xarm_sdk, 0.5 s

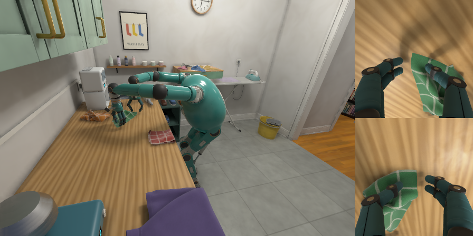R 521 142 914, 0 0 -100, -100 -10 0, 45, tips 0 -31 145, 12 31 147, -12 31 147. L 595 357 913, 0 0 -100, 77 -64 0, 45, tips 0 32 146, 12 -30 146, -12 -30 146. Base. Camera 257 1335 1433, -5 -89 -44, -100 4 3
right.set_servo_cartesian([521.5, 142.2, 913.8, -179.8, 0.0, -84.5])
right.set_gripper_position(305)
right.move_thumb(0.0, -31.4, 145.4)
right.move_index(11.5, 31.1, 146.9)
right.move_middle(-11.5, 31.0, 147.1)
left.set_servo_cartesian([595.2, 357.3, 913.1, 179.9, 0.2, 50.2])
left.set_gripper_position(306)
left.move_thumb(0.0, 32.0, 145.6)
left.move_index(11.5, -30.5, 146.5)
left.move_middle(-11.5, -30.4, 146.3)
base.move(0.0, 0.0, 0.0)

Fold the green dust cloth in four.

right.set_servo_cartesian([521.6, 141.6, 901.7, -179.8, 0.0, -84.7])
right.move_thumb(0.0, -31.5, 145.3)
right.move_index(11.5, 30.8, 146.9)
right.move_middle(-11.5, 30.8, 147.2)
left.set_servo_cartesian([595.3, 357.0, 900.6, 179.9, 0.2, 49.8])
left.set_gripper_position(303)
left.move_thumb(0.0, 31.7, 145.2)
left.move_index(11.5, -30.6, 146.4)
left.move_middle(-11.5, -30.5, 146.3)
base.move(-0.1, 0.2, 0.0)
